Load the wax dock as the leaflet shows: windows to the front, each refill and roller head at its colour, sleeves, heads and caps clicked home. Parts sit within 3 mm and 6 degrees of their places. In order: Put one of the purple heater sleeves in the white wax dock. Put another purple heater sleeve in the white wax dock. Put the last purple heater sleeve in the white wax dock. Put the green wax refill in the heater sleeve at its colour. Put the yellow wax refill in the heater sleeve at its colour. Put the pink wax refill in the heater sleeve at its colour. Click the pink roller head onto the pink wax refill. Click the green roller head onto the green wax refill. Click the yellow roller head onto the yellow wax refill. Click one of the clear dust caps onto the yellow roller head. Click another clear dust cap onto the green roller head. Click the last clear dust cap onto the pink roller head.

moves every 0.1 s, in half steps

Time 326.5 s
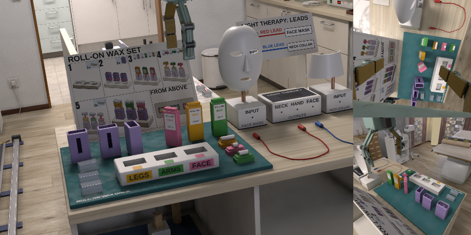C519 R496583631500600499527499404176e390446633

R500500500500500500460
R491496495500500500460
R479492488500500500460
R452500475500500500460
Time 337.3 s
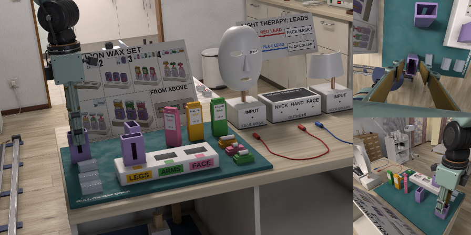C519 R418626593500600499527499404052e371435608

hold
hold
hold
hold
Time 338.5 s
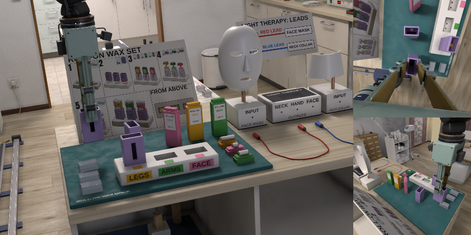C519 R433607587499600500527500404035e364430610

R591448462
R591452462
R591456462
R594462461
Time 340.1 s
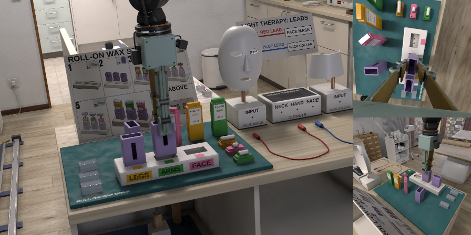C519 R482615567500600499527499404035e395456598

R500504500
hold
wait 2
R500502500
R499506502
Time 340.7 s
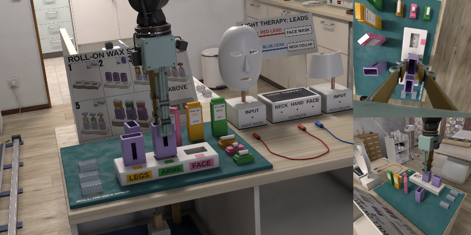C519 R482615567500600499527499404035e395456597

R497510501
R497510501
R500510500
R500510500
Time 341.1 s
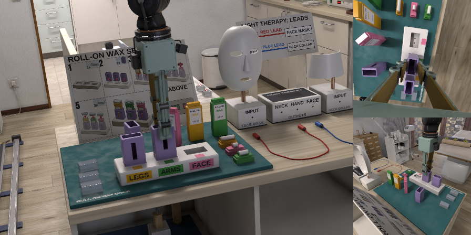C519 R481617567500600499527499404035e396457597

R500510500
R500512500
R500512500
R500512500
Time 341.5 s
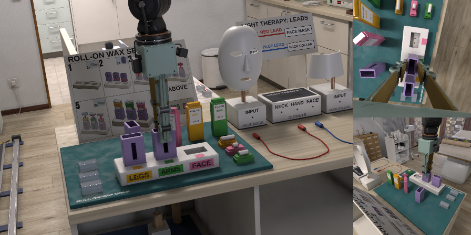C519 R481620567500600499527499404035e397458597

R500510500
R500510500
hold
hold
R499506502500498500517
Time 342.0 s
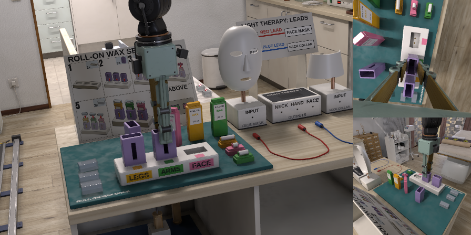C519 R482620567500600499526499404035e397459597

R499502502
hold
R500498500500500500500
hold
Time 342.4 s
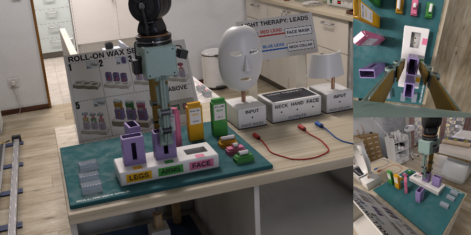C519 R481621567500600499527499404052e397459597

hold
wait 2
R500486500
R500468500
R500450500
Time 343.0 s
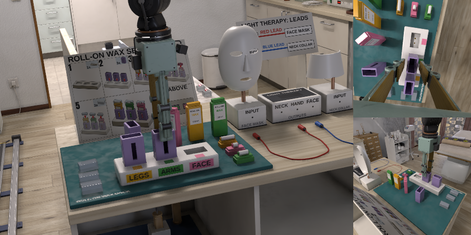C519 R481616567500600499527499404052e396457597

R498446503500496500500
R489454515500480500500
R482468527502462501500
R474484538501446503500
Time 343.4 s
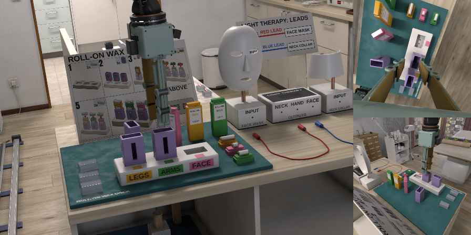C519 R479608571501600499545499410052e391451600

R468492544499436502500
R463498548500430500500
R463502548502428501500
R464506546501430503500
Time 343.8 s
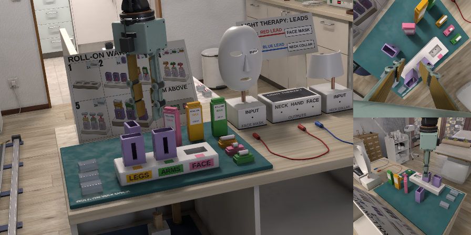C519 R471608581501600499583498444052e386446606

R466508547501430503500
R463508548502430501500
R462510550502430501500
R464514551501430503500
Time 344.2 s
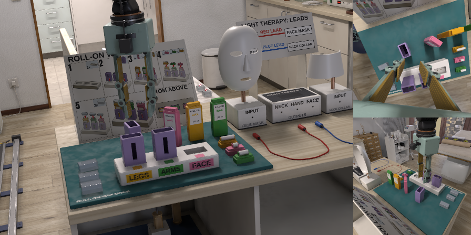C519 R464610591502600499600498492052e383442611

R465516549501432503500
R469522542501440503500
R473524535502450501500
R482522524503468502500
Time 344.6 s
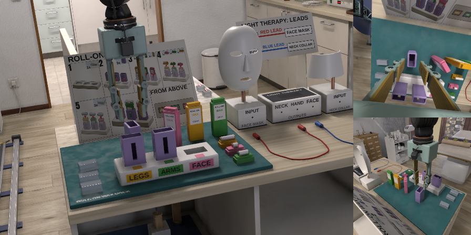C519 R458614599502600499594499533052e382440615

R492520514503482502500
R497512505
hold
R500500500500500500500
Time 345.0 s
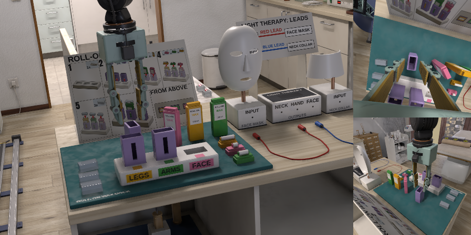C519 R457616600501600500593499537052e383441616

R500500500
hold
R500502500
R500518500
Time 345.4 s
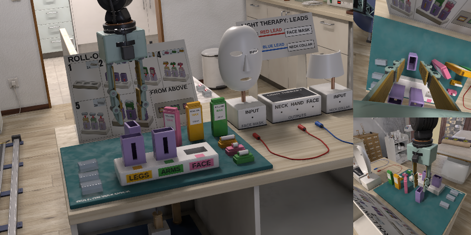C519 R457617601501600500593499538052e383441616

R503536499
R501542498
R501536498
R498524499
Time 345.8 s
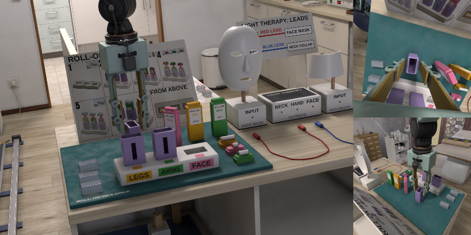C519 R457625600500600500593500538052e388445615

R501516498500502500473
R500506500
hold
hold
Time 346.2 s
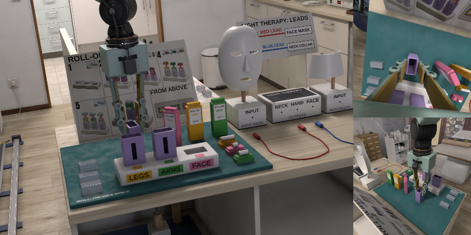C519 R457626600500600500593500537035e389447614

hold
hold
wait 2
R502484501
R505464499500502500500
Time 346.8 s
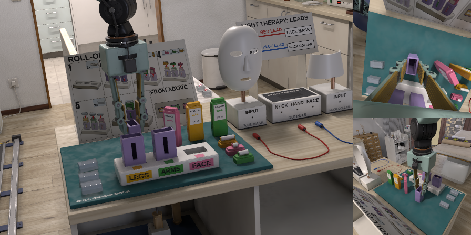C519 R458624600500600500593500537035e389446614

R515432490500514500500
R530412480500532500500
R545408470502550501500
R556414463502562501500
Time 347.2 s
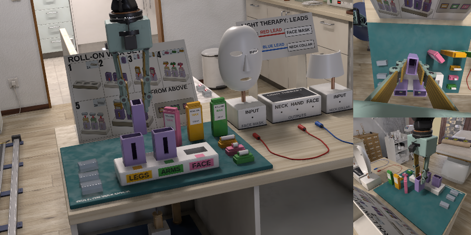C519 R463609597501600500599499517035e382441614

R563428458499570502500
R566436457499574502500
R569452456500574500500
R571462453498574499500
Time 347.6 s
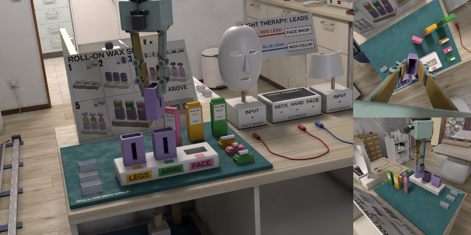C519 R478594587499600501591501459035e384443611

R569474452498574499500
R570486455498574499500
R569504456499574497500
R567524460499572497500
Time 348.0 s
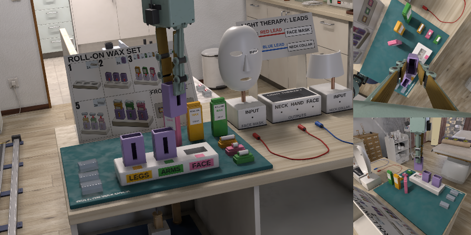C519 R492592578498600501557502418035e392451606

R559554465498564496500
R552582470498554496500
R534592480498534496500
R519582488499516495500
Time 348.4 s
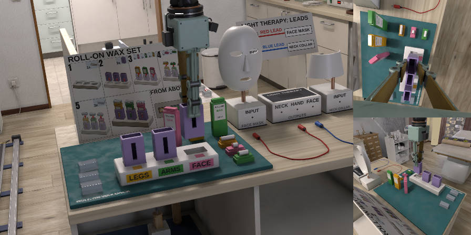C519 R502608573498600501528502404035e404464601

R506560497499506495500
R501538498
R500518500
hold
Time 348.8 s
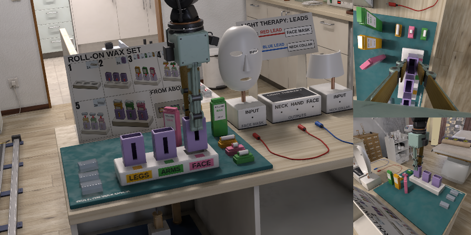C519 R502615572501600501526500404035e406467600

hold
hold
R499504502
R499508502
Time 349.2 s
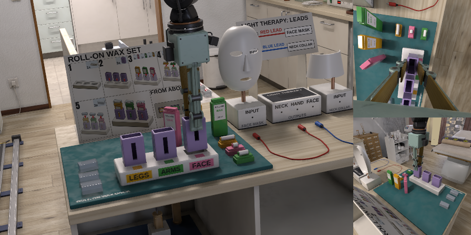C519 R502615573501600501527500404035e406467600

R499512502
R500512500
R502510501501500498500
R502510501
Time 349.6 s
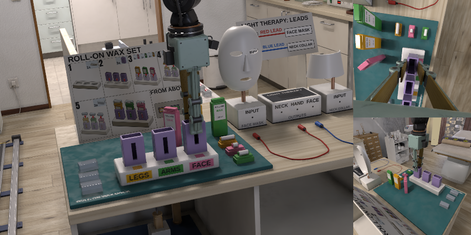C519 R502617573500600501526501404035e407468600

R502510501
R502510501
R502510501
R502512501
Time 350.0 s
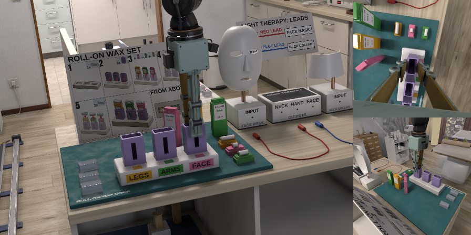C519 R502620573501600501526500404035e408469599

R502512501
R502510501
R502510501
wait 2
R502508501501500498517
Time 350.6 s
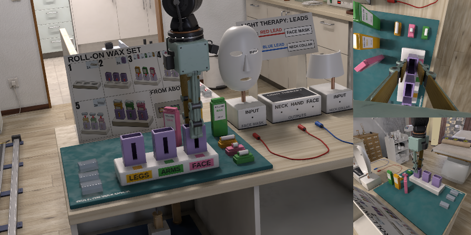C519 R502620573500600500527500404035e408469599

R502504501
hold
hold
R498500499
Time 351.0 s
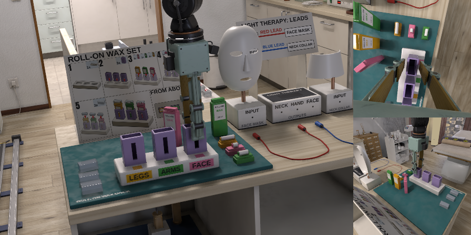C519 R502621573501600501527500404052e408469599

hold
hold
hold
R500484500
R500466500
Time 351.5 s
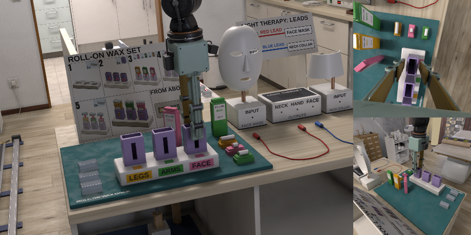C519 R502620573501600501527501404052e407469599

R500448500
R503444506500500500486
R513450530
R524464560499500502500
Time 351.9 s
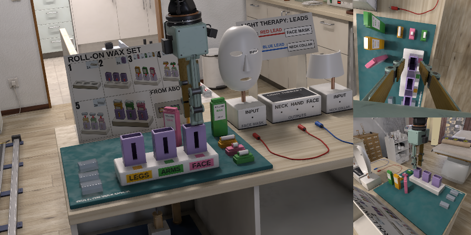C519 R503609575502600501526500404048e404464602

R535476584
R540480599
R542486604499498502500
R542494604
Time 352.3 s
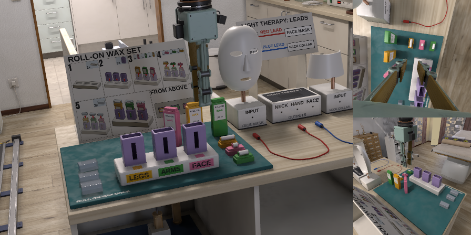C519 R510604594501600500527499404038e407465613

R543504605
R542508604
R539514594
R533516576501500498500
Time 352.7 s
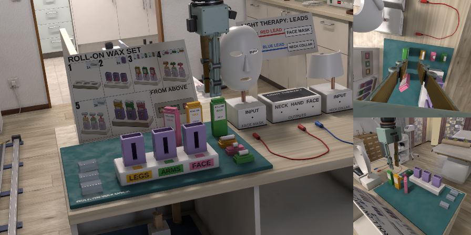C519 R519605615500600499527499404038e413470625

R518520549
R509520528
R502510508
hold
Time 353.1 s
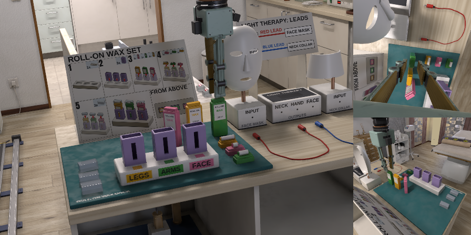C519 R522609623500600499527499404038e416473629

hold
hold
R501520498
R501538498
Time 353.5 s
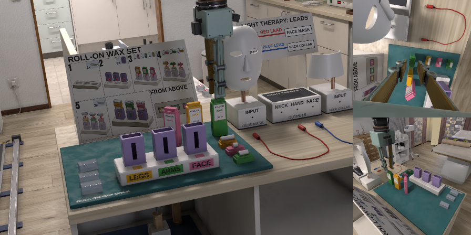C519 R522610622500600499527499404038e416473628

R501548498
R500540500
R500526500
R501516503500500500473
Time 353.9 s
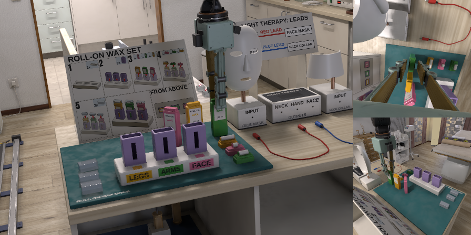C519 R522618622500600500527499404038e419477628

R499506502
R500504500
hold
hold
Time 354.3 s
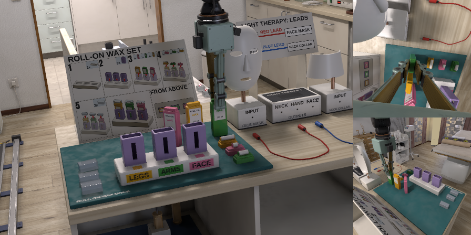C519 R522619623500600500527500404021e419477628

hold
hold
R500484500
R500462500
R500424500
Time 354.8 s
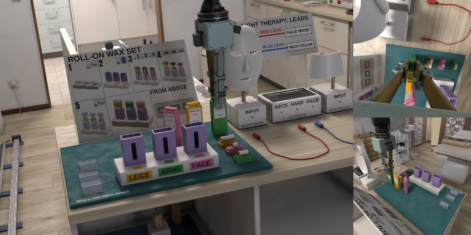C519 R522616622500600500527500404021e418476628

R501398498
R494386490
R487390479
R473402459
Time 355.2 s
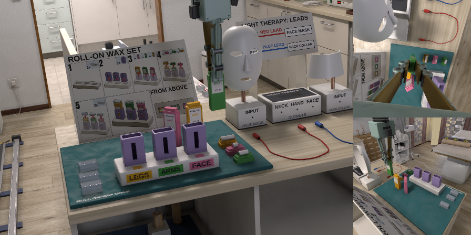C519 R520595620501600499527499404021e410466628

R459412442
R448434426
R439452417
R436472410
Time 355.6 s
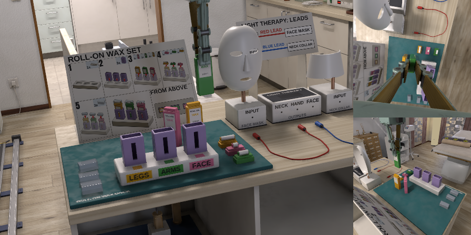C519 R512581609501600500527499404021e399455620

R434484407
R432498406
R430508405
R430520405499502502500
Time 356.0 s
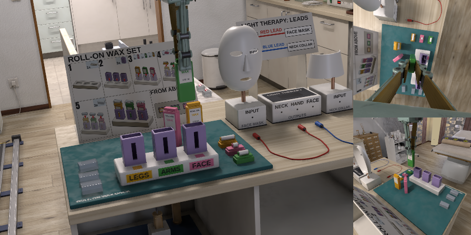C519 R497579587501600500527500404021e390448611

R434528407
R441532418
R453532434
R467528456
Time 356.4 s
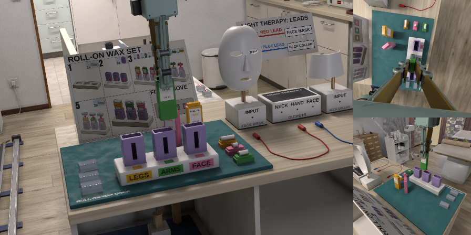C519 R484585570501600501526501404021e384445602

R483524477
R493512492
hold
R500498500
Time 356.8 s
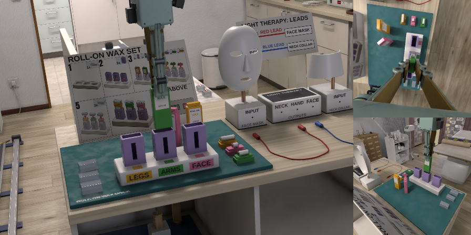C519 R482588566501600500526500404021e385446600

R500500500
hold
R497504501
R497508501
